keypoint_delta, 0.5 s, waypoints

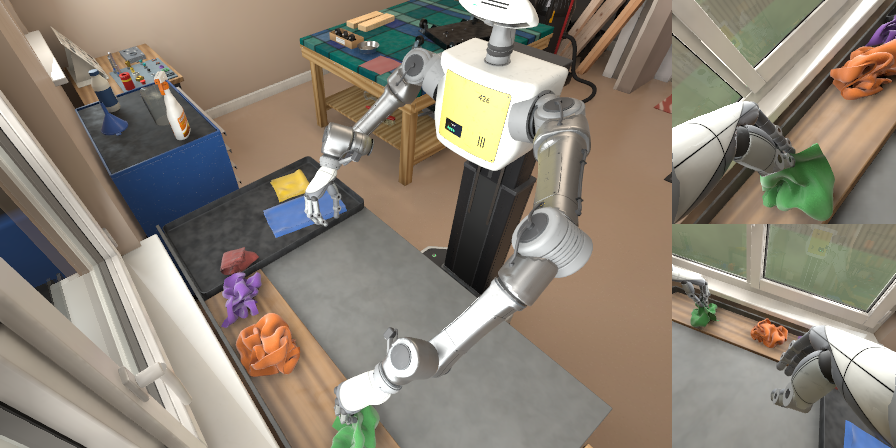R -76 811 816, 21 94 -28, -80 0 -60, 30, tips 15 28 134, 25 73 135, 6 74 135, -11 74 131. L -32 935 321, -11 99 -5, 95 12 28, 0, tips 17 -42 135, 25 -55 136, 6 -53 136, -11 -51 131. Base. Camera 1061, -5 72 70, 100 7 0

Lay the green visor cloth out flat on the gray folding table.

R487518519521484471521483471t500500500i500500500m500500500r500500500 L507412533519500509511502504t502479492i497513495m500508496r500500500 B500500500
